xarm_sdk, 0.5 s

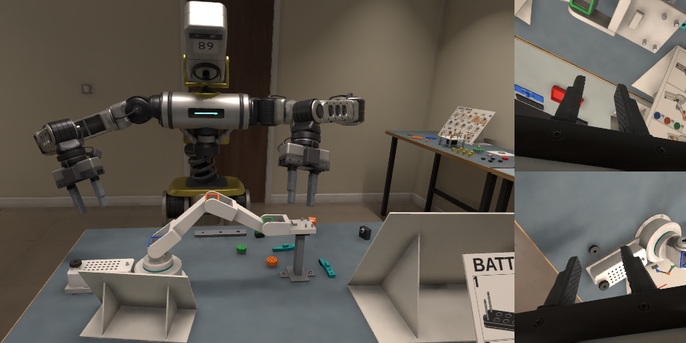R 365 -300 146, 20 33 -92, 11 93 36, 50. L 557 214 232, 43 -13 -89, -13 97 -20, 37. Base. Camera 1268 3 513, -95 14 -28, 14 99 4
right.set_servo_cartesian([365.0, -299.9, 145.8, 158.7, 8.5, 169.8])
right.set_gripper_position(383)
left.set_servo_cartesian([556.7, 214.3, 231.5, -167.2, 23.7, -167.0])
left.set_gripper_position(288)
base.move(0.0, 0.0, 0.0)

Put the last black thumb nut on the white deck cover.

right.set_servo_cartesian([426.2, -283.2, 74.4, 176.3, 1.4, 179.9])
left.set_servo_cartesian([556.7, 214.3, 231.7, -167.2, 23.7, -167.0])
